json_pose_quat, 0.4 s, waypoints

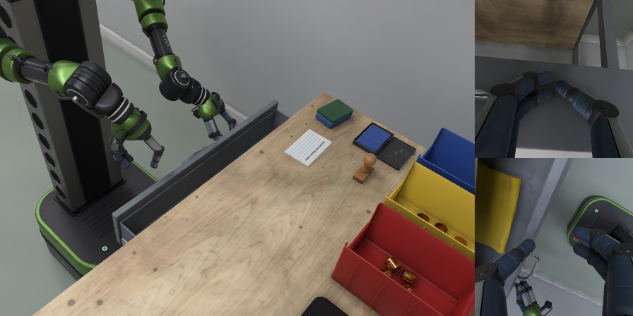R 404 -118 922, 10 7 -99, -84 -52 -12, 48, tips 0 -33 146, 12 32 147, -12 32 147. L 413 214 785, 74 0 -68, 0 100 0, 3, tips 0 10 146, 12 -10 147, -12 -9 146. Camera 1001 -556 1706, -40 57 -72, 75 65 10
{"right": {"position": [0.404, -0.118, 0.922], "rotation": [0.057, -0.873, 0.484, -0.027], "gripper": 0.048, "thumb": [0.000, -0.033, 0.146], "index": [0.012, 0.032, 0.147], "middle": [-0.012, 0.032, 0.147]}, "left": {"position": [0.413, 0.214, 0.785], "rotation": [0.403, 0.000, 0.915, -0.002], "gripper": 0.003, "thumb": [0.000, 0.010, 0.146], "index": [0.012, -0.010, 0.147], "middle": [-0.012, -0.009, 0.146]}}

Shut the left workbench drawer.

{"right": {"rotation": [0.057, -0.872, 0.485, -0.025], "gripper": 0.047, "index": [0.012, 0.033, 0.147]}, "left": {"position": [0.450, 0.214, 0.785], "rotation": [0.411, -0.002, 0.912, -0.002], "gripper": 0.004, "thumb": [0.000, 0.011, 0.146], "middle": [-0.012, -0.010, 0.147]}}
